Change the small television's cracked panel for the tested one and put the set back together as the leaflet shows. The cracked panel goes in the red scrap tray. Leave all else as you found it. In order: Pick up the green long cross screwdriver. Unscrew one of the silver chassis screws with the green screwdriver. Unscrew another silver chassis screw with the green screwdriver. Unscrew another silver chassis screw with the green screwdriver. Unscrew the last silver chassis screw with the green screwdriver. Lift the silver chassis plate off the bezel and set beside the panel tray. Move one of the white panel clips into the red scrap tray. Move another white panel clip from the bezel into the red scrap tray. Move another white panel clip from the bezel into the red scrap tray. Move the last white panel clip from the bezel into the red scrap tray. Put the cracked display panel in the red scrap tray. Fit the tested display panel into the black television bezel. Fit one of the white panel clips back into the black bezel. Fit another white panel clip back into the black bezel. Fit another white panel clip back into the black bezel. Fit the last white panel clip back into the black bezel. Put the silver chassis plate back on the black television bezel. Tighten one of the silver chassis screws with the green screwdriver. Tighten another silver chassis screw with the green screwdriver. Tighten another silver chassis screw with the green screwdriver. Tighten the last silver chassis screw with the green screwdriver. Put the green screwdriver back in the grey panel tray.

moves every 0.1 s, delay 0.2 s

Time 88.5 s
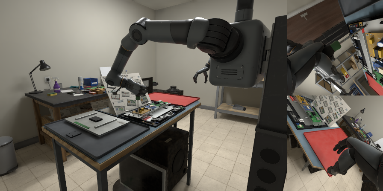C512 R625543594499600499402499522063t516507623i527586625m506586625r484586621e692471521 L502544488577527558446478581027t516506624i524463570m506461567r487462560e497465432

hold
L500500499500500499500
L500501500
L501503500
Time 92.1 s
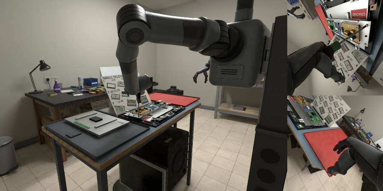C512 R625543594499600499402499522063t516507623i527586625m506586625r484586621e692470521 L476545488422527556439481423027t516506624i524463570m506461567r487462560e490471374

L497500495500488501500
hold
hold
hold
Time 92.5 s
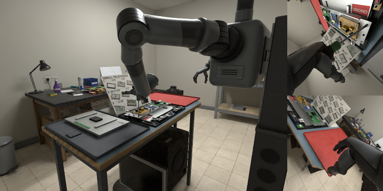C512 R625543594499600499402499522063t516507623i527586625m506586625r484586621e692471521 L474545485412527538456480412027t516506624i524464570m506461567r487462560e489473377

L499500497500492501500
L498500494500484501500e496503515
L498500493500481500500
L497499492500480500500
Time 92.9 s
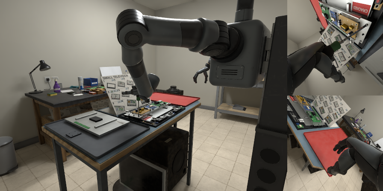C512 R625543594499600499402499522063t516507623i527586625m506586625r484586621e692471521 L474545483409527531463480409027t516506624i524463570m506461567r487462560e489473378

L498499491500480501500
L499500491500480501500
L501500492500481501500
L502500492500481500500e497509523
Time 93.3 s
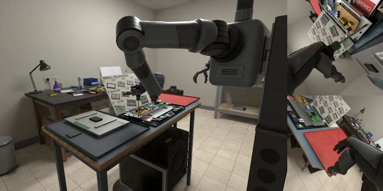C512 R625543594499600499402499522063t516507623i527586625m506586625r484586621e692471521 L473545479404527504491480402027t516506624i524463570m506461567r487462560e487476385

L501499492500480500500
L501499493500480501500
L502499493500480501500
L502499493500481500500
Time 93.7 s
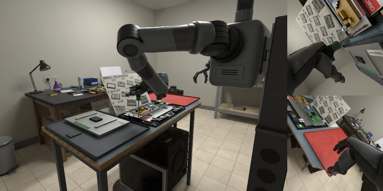C512 R625543594499600499402499522063t516507623i527586625m506586625r484586621e692471521 L473545474407527476519480404027t516506624i524463570m506461567r487462560e487480394

L502499493500481500500
L503499493500480501500e503511521
L504500493500480501500
L505500494500481500500e503506519
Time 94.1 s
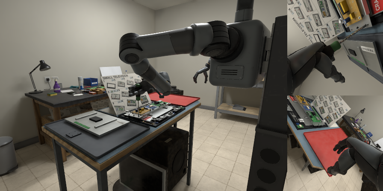C512 R625543594499600499402499522063t516507623i527586625m506586625r484586621e692471521 L475545470417527451545480413027t516506624i524463570m506461567r487462560e487486402

L505500495500483499500e504479532
L505499495500483500500e506460539
L505499495500482501500e510461538
L506500496500481501500e513471535
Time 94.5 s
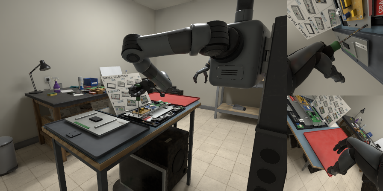C512 R625543594499600499402499522063t516507623i527586625m506586625r484586621e692471521 L478545466434527430567479429027t516506624i524463570m506461567r487462560e488485412

L506499497500481500500e513479529
L506500496501481499500e512484523
L506500496501481500500e512487521
L507500496501480500500e512490520
